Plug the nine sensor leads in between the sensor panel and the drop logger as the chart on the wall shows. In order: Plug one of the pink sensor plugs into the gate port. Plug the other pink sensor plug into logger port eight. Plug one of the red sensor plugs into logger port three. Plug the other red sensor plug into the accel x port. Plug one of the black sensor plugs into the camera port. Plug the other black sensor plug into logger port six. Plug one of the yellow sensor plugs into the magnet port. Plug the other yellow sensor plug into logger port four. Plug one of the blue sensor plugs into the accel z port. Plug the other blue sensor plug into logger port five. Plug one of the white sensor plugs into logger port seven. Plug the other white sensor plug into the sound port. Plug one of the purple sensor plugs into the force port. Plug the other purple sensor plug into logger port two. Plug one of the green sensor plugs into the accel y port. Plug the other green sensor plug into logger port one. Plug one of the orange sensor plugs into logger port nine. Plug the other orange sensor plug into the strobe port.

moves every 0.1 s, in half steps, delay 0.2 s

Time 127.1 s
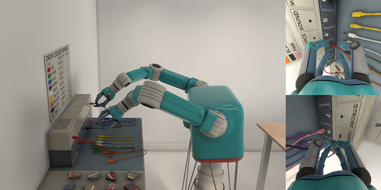C516 R436624621427569499450449570005t500489623i503500618m500507620r480500625e520586679 L449630562424565498544554572035t500524623i524500623m500475623r476500623e508570498

R522562461501498502500
R520576452500498503500
R520578452500498503500
R521574453500498503500
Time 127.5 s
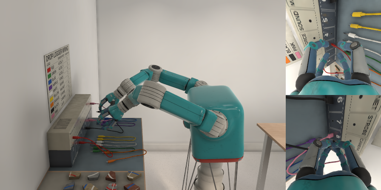C516 R441636614427568499450448570005t500489623i503500618m500507620r480500625e518591677 L449630562424565498544554572035t500524623i524500623m500475623r476500623e508570498

R519566458
R511548475
R504530492
R503518500
